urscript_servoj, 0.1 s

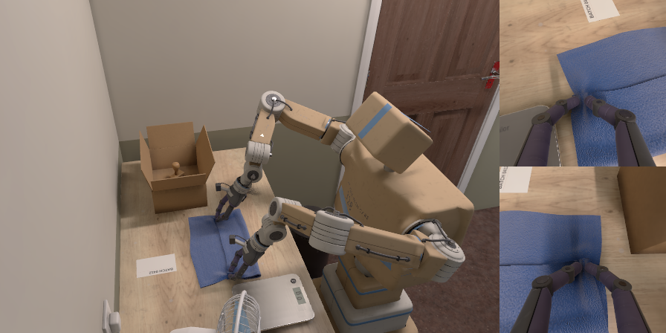R joints 117 33 -122 111 -59 -21 -102, 513 -259 23, 54 -3 -84, -6 -100 0, 4, tips 0 -9 146, 0 11 147. L joints 114 -9 -118 83 -56 -9 -99, 515 -2 22, 52 -12 -85, -22 -97 0, 7, tips 0 11 146, 0 -13 147. Torso joints 368. Camera 672 838 1071, -20 -78 -59, -97 23 1
servoj([2.0454, 0.5724, -2.1354, 1.9327, -1.0216, -0.3579, -1.7858]) # right
rq_move(248) # right
set_thumb([0.000, -0.009, 0.146]) # right
set_index([0.000, 0.011, 0.147]) # right
servoj([1.9896, -0.1535, -2.0631, 1.4501, -0.9709, -0.1530, -1.7349]) # left
rq_move(241) # left
set_thumb([0.000, 0.011, 0.146]) # left
set_index([0.000, -0.013, 0.147]) # left
set_torso([0.368])

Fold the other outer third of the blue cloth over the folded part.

servoj([2.0450, 0.5680, -2.1335, 1.9321, -1.0238, -0.3573, -1.7820]) # right
rq_move(255) # right
set_thumb([0.000, -0.004, 0.146]) # right
set_index([0.000, 0.005, 0.147]) # right
servoj([1.9901, -0.1576, -2.0616, 1.4469, -0.9721, -0.1514, -1.7339]) # left
rq_move(255) # left
set_thumb([0.000, 0.007, 0.146]) # left
set_index([0.000, -0.008, 0.147]) # left
